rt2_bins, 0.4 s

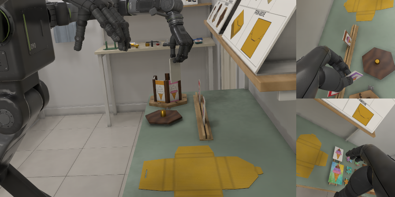R 360 -331 1162, 0 0 -100, 97 -26 0, 96, tips 15 -12 123, 21 106 124, 4 106 125, -13 107 122, -28 104 102. L 514 238 996, -26 9 -96, -60 76 24, 0, tips 15 -35 126, 20 -48 121, 5 -48 118, -9 -38 59, -21 -38 54. Camera 522 -1020 1259, -10 95 -31, 99 7 -9

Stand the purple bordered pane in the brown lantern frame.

0 128 128 128 128 128 128 0 128 128 128 128 128 128 128 128 128 128 128 128 128 128 128 119 138 132 129 129 74 255 128 128 128 128 128 128 128 128 128 128 128 128 128 128 128
